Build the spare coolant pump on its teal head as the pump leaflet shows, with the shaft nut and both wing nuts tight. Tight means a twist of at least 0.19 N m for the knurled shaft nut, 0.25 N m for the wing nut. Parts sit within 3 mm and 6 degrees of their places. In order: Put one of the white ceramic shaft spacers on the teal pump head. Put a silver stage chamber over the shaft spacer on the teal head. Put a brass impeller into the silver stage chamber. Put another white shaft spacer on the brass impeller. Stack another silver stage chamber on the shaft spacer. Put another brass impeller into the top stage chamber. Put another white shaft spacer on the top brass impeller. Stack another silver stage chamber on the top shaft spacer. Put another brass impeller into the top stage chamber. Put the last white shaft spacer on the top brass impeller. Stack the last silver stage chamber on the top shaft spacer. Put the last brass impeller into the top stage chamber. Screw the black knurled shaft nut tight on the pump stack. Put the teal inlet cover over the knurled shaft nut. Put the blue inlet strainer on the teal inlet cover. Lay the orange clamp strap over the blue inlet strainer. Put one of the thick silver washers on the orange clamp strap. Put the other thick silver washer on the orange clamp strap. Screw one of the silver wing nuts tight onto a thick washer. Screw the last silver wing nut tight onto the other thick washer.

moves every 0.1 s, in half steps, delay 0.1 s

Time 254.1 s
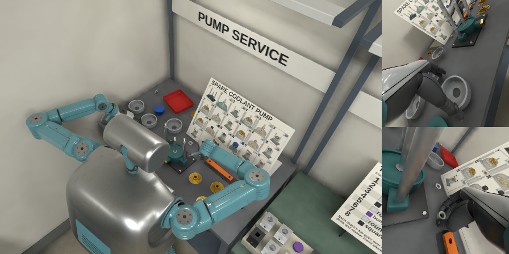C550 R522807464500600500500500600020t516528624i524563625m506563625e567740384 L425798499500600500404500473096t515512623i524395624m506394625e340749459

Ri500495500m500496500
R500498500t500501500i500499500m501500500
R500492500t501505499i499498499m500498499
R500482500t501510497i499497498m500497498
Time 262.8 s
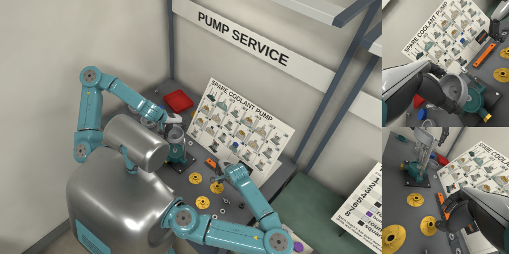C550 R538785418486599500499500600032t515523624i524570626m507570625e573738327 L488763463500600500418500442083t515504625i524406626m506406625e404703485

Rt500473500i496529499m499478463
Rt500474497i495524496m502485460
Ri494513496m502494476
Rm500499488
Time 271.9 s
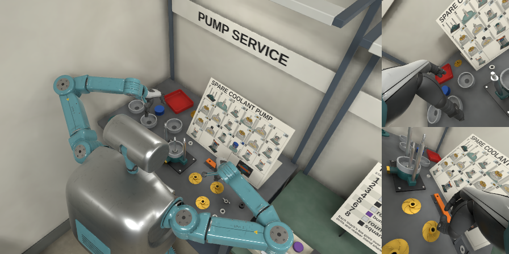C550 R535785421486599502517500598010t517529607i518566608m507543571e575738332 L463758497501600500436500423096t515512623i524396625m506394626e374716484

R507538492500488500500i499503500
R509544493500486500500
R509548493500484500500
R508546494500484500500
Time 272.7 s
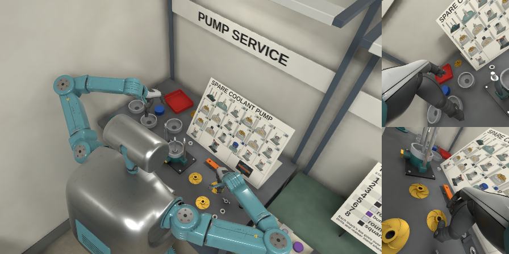C550 R538802419486599500500500600025t516519606i516574608m507543574e574744328 L463758497501600500436500423096t515512623i524396625m506394626e374716484

R502512499
R500506500
hold
R500500500
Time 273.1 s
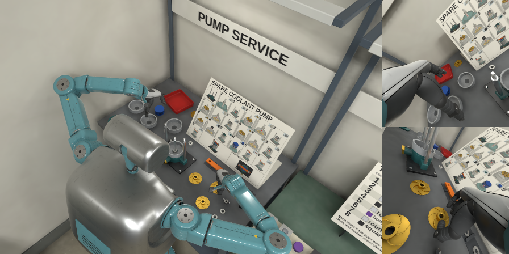C550 R539805418486599499500500600025t516519606i516574608m507543574e573745328 L463758497501600500436500423096t515512623i524396625m506394626e374716484

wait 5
R500510500t501504500i501496500
R498520501t500502500i500498499
R498528501i500498500
R500526500502500499500t500499500i500499500
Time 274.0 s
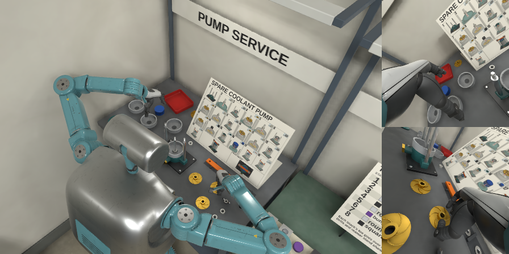C550 R539807418486599500500500600021t517521606i517572608m507543574e574746328 L463758497501600500436500423096t515512623i524396625m506394626e374716484

R499516498t500502499i501495499m500500498
R500506500t500501500i500499500m499500500
Rt500504499i500497499m500500499
Rt500501501i499502501m500500501
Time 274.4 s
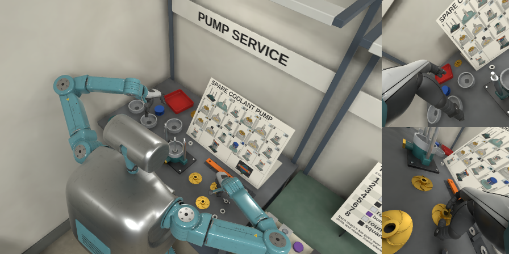C550 R538810418486599500500500600019t517523606i517569607m506543573e574747329 L463758497501600500436500423096t515512623i524396625m506394626e374716484

Ri500501501
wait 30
R500502500t501504500i500496500
R500504500t501505500i500495500
Ri501495500
Ri501495500
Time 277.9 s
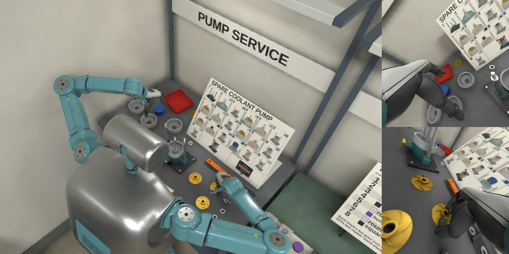C550 R538810418486599500500500600014t517526607i517567608m506543574e574747329 L463757497501600500436500423096t515512623i524396625m506394626e374716484

Rt500502500i500495500
Rt500502500i500499500
Rt500503500
Rt500503500
Rt500500499i500498499
Rt501502498i501494497m500500498
R502500499t501506497i502491496m500500497
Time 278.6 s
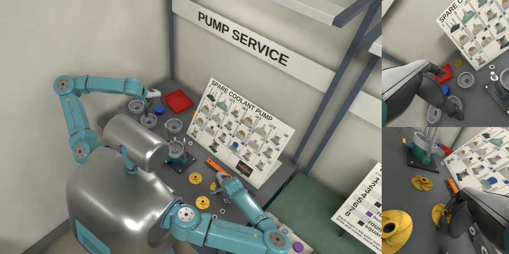C550 R538811419486599500500500600008t517531606i518564608m506543574e574747329 L463758497501600500436500423096t515512623i524396625m506394626e374716484

R502494499t501507497m500500497
R500480500t500508497i501491497m500500497
R498464501m500500497
R497438500500506500500i501491496m500500497
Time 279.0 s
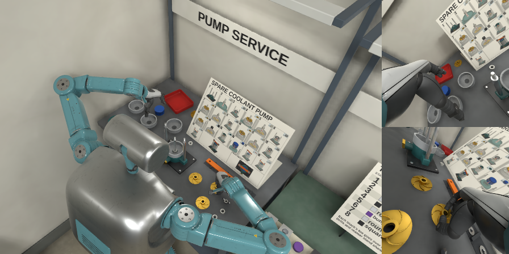C550 R539809418486599500500500600007t518531606i518562608m506543571e574747328 L463758497500600500436500423096t515512623i524396625m506394626e374716484

R496414501500514500500m500500497e501466492
R494398502500520500500
R490392503498522501500m500500497
R482392504498524501500
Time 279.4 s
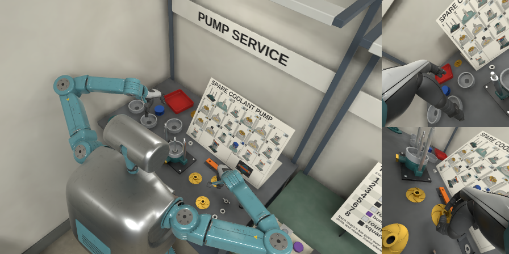C550 R538792419487599502509499600007t518531606i518562608m506543567e573741327 L463758497500600500436500423096t515512623i524396625m506394626e374716484

R475396507500524500500
R469406509500522500500m500501498
R463418511500518500500
R459430512500518500500e496442557
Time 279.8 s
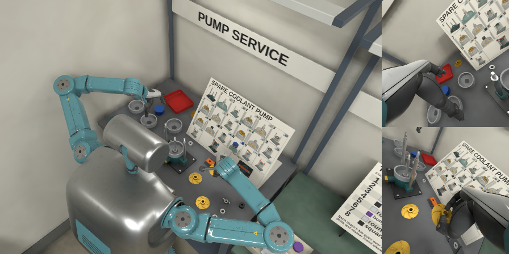C550 R533771420487599504525500597007t518531606i518562608m506544564e574733334 L463758497500600500436500423096t515512623i524396625m506394626e374716484

R453442514500516500500
R445456518500516500500
R439468520500516500500
R432480523500516500500
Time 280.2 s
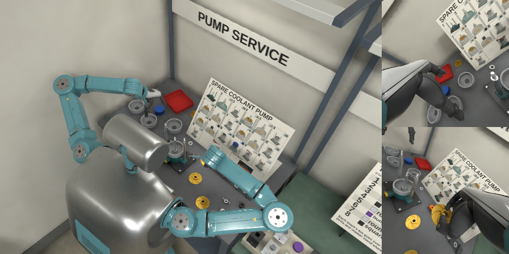C550 R523758423487599506537500593007t518531606i518562608m506544563e573721347 L463757497500600500436500423096t515512623i524396625m506394626e374715484

R422492523500516500500e463442598
R411502529498520501500e445438612
R404508537500522503500e424440621
R406512546501522502500e413452619
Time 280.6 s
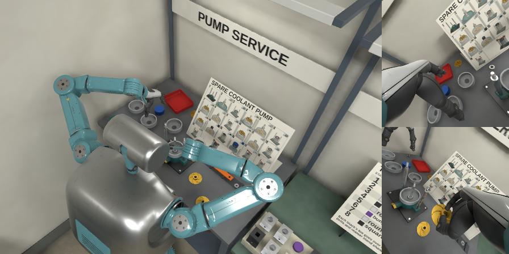C550 R507756428488599507549500587007t518531606i518562608m506544563e565708368 L463758497500600500436500423096t515512623i524396625m506394626e374716484

R414514550502522499500e409464607
R432516556500520500500e417482588
R450516562501518502500e431494567
R475514568501518502500
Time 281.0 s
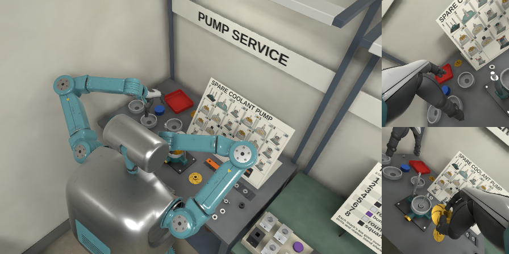C550 R489759439490599508562500578007t518531606i518562608m506544563e547701391 L463758497500600500436500423096t515512623i524396625m506394626e374716484

R493516575501518502500
R505524580500518500500
R512532580502518499500
R512534557503512500500
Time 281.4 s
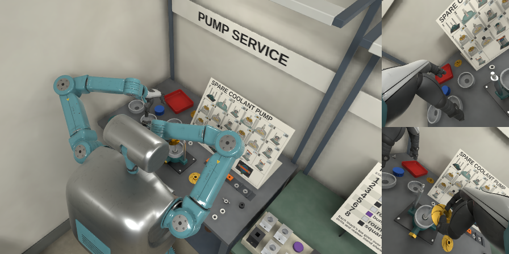C550 R486763454490599509572501569007t518531606i518562608m506544563e538703401 L463757497500600500436500423096t515512623i524396625m506394626e374716484

R506530531
R503518510
hold
hold
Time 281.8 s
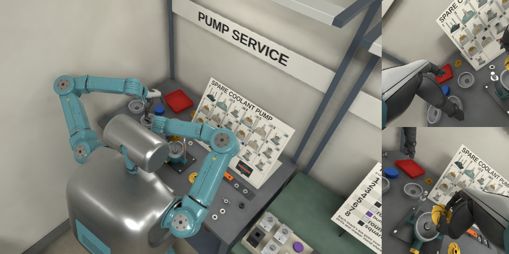C550 R488769463491599511576500565007t518531606i518562608m506544563e535707405 L463758497500600500436500423096t515512623i524396625m506394626e374716484

hold
hold
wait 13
R500506503502502499500
R499512506
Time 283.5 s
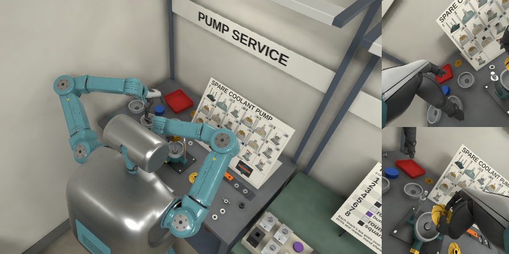C550 R488769463491599511576500565007t518531606i518562608m506544563e535707405 L463758497501600500436500423096t515512623i524396625m506394626e374716484

R501518504503500500500
R501520502
R502522499
R499524498
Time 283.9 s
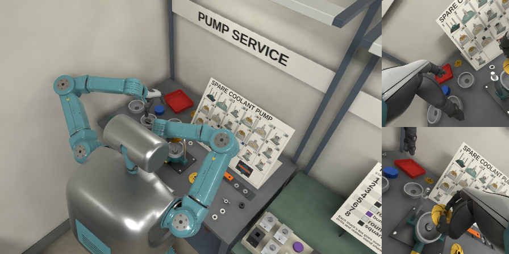C550 R488773464491599513576499565007t518531606i518562608m506544563e535709406 L463758497500600500436500423096t515512623i524396625m506394626e374716484

R497526500
R500530500
R501542502
R500556500e505552519
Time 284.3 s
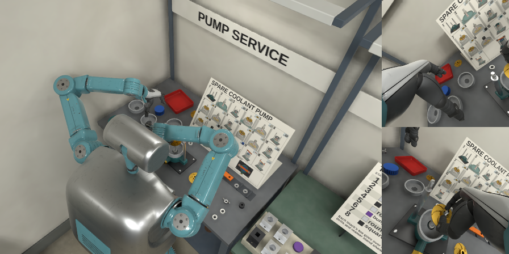C550 R488779464491599513576499565007t518531606i518562608m506544563e535712408 L463758497501600500436500423096t515512623i524396625m506394626e374716484

R500556500e509568521
R500548500e508564517
R500534500e505540509
R500522500e499520506
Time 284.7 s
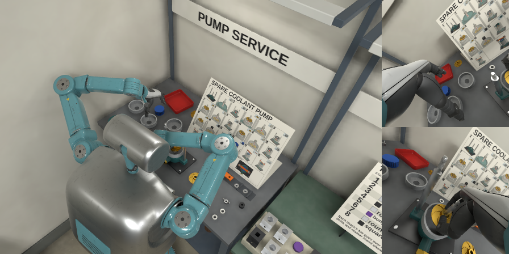C550 R488790463491599513576499565007t518531606i518562608m506544563e537723411 L463758497501600500436500423096t515512623i524396625m506394626e374716484

R500510500e501510502
Re498504501
hold
hold
hold
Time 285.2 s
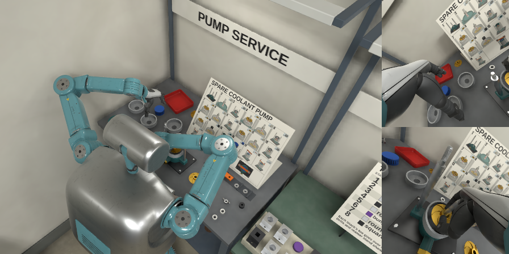C550 R488792464491599513576499565007t518531606i518562608m506544563e537726412 L463758497501600500436500423096t515512623i524396625m506394626e374716484

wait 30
Rt499507497i502490495m500501499
hold
hold
hold
